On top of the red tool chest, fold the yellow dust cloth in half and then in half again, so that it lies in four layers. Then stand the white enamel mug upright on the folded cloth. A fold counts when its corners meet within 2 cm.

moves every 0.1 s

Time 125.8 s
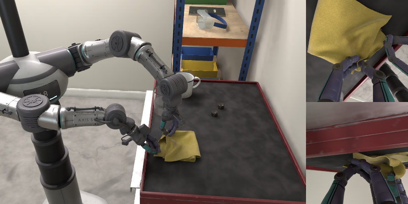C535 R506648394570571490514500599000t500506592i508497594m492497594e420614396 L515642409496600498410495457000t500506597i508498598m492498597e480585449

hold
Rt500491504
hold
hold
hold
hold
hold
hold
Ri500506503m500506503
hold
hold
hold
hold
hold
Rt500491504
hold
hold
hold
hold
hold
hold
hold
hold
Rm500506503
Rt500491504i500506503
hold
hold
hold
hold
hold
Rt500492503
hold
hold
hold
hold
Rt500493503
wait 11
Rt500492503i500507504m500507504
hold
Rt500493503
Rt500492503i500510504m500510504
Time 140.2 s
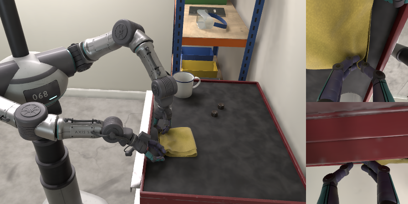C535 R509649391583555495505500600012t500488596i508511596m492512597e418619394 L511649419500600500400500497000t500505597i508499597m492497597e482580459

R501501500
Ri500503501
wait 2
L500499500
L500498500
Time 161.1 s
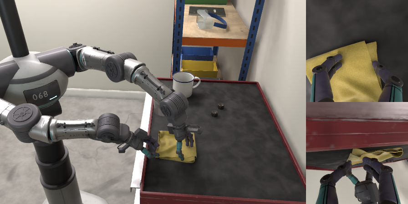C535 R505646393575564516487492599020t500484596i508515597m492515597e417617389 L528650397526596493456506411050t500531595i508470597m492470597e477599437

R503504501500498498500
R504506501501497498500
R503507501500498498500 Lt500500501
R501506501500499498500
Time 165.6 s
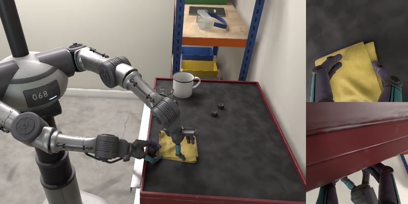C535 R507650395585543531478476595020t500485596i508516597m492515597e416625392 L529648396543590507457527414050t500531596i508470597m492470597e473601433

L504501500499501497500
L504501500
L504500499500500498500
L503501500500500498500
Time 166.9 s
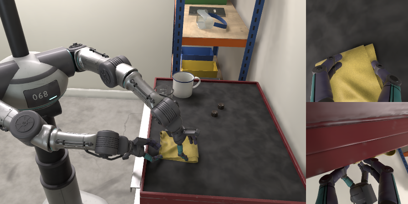C535 R506648395582549530479477595023t500482597i508516597m492515597e416623391 L530648396546589506457528414049t500530596i508470597m492470597e473600433

R490490497494501509500t500502499
R486490496493502511500e491489482
R485490495493502512500
R487492496495501510500 Lt500501500
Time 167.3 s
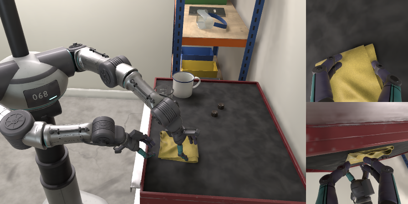C535 R501644393574563522485484597021t500484596i508516597m492515597e413618384 L530648396546589506457528414049t500531596i508470597m492470597e473600433

R491494497496501507500
hold
R499499500
hold
hold
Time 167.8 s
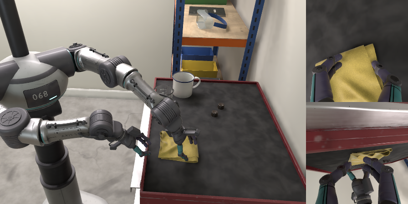C535 R498643392570568519486486598021t500484596i508516597m492515597e413615382 L530648396546589506457528414049t500531596i508470597m492470597e473600433

R497496500 L500497501
R493491500500500501500 L500491501t500501499
R488485500 L500483502500501500500t500501500
R484480500500500500500 L499477505501502500500t500499500i500502500m500502500
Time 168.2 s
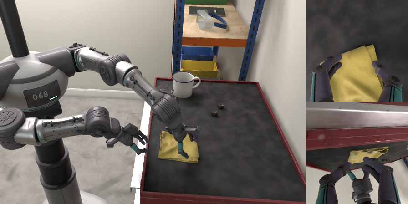C535 R496639392570569519487486598021t500484596i508516597m492515597e410613379 L531644396546589506457528414050t500532596i508470597m492470597e473598433

R477478500e481492479 L498472513502504500500t500495500i500505500m500505500e499467512
R471479500 L498470523503506500500t500491500m500505500
R466480501 L496469532505509500500t500491500i500505500m500505500
R463482502 L495469538506511500500t500496500i500505500m500505500
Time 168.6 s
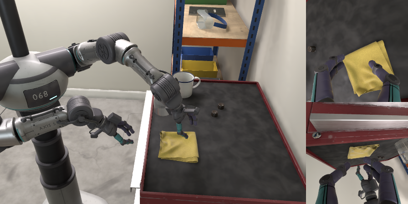C535 R484630392570569519487486598021t500484596i508516597m492515597e401609369 L530632405547588506449532420038t500524596i508475597m492474597e471581441

R463483502 L495472541507512500500t500497500i500505500m500505500
R466484502e475495485 L495477543507513500500t500497500i500502500m500502500
R474488501e481496490 L495483545508514500500t500492498i500505499m500505499
R483493501e487496494 L495488546508514500500t500499500i500501500m500501500
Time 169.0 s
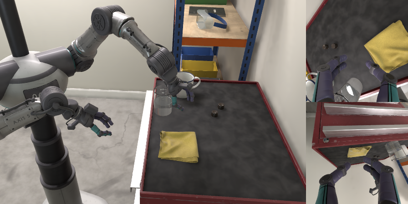C535 R470624392570569519487486598021t500484596i508516597m492515597e390606362 L528622423548587505435540435029t500519596i508479597m492479596e467565455

R491496501e493498497 L495491547508515500500m500501500
L495493547509515500500t500503501
L495496548509515500500
L495499549508515500500
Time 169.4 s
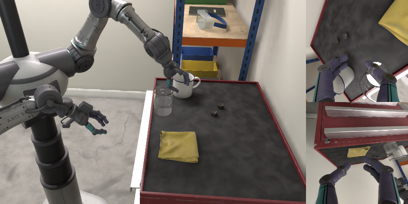C535 R467623392570569519487486598021t500484596i508516597m492515597e388605362 L526619444550587505423547457029t500520596i508480597m492479596e463559472

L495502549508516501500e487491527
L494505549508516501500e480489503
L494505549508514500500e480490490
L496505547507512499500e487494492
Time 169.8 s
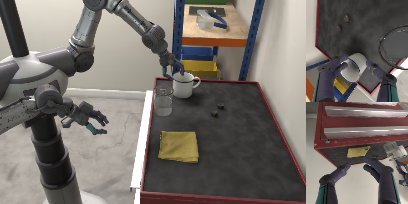C535 R467623392570569519487486598021t500484596i508516597m492515597e388605362 L523621465550586504416550481030t500521596i508480597m492479596e456555476

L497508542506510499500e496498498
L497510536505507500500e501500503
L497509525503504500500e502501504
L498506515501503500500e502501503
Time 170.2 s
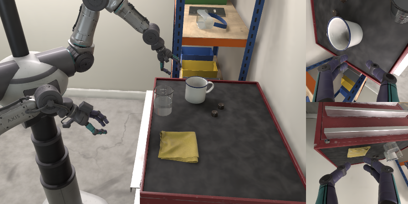C535 R468623393570569519487486598021t500484596i508516597m492515597e388605362 L522624481551586504415552493030t500521596i508480597m492480596e455554477

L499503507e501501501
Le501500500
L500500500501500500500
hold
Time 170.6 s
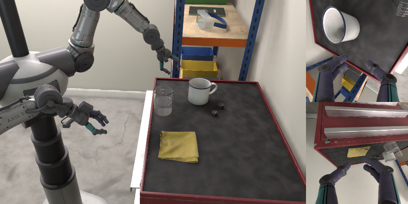C535 R468623393570569519487486598021t500484596i508516597m492515597e388605362 L522625482551586504415552494030t500521596i508480597m492479596e456554477

hold
L503500497500501500500
L509500493500502500500
L516500488499504500500
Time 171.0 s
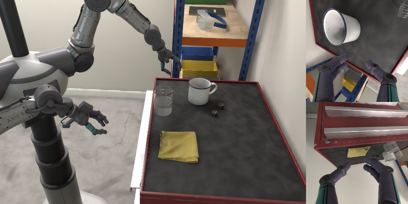C535 R468623393570569519487486598021t500484596i508516597m492515597e388605362 L524625481552586503414552496030t500521596i508480597m492480596e457555477

L521500484499505500500
L524501483500505500500
L523501483500505500500
L518500487500504500500
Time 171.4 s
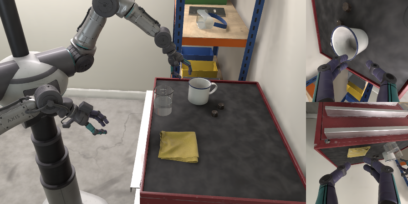C535 R468623392570569519487486598021t500484596i508516597m492515597e388605362 L534626474551586499414551502030t500521596i508480597m492480596e465559475

L511500492500503500500
L505500496
hold
hold
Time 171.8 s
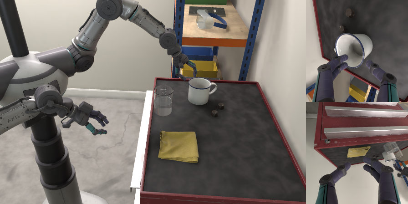C535 R468623392570569519487486598021t500484596i508516597m492515597e388605362 L537626471551586498414551504030t500521596i508480597m492480596e467560474

hold
L500503500
L500507500
L499512499
L499515499
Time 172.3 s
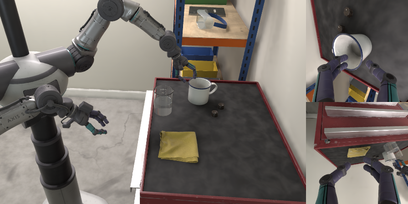C535 R468623392570569519487486598021t500484596i508516597m492515597e388605362 L537629471551586498414551504030t500521596i508480597m492480596e468561474

L500516500
L500516500
L500515500
L499513500
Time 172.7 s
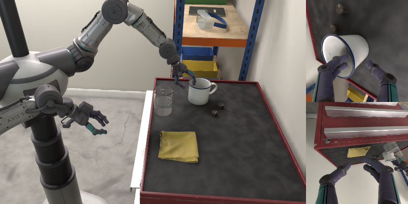C535 R468623392570569519487486598021t500484596i508516597m492515597e388605362 L537636471551586498414551504030t500521596i508480597m492480596e471564474

L499510500
L500506500
hold
hold
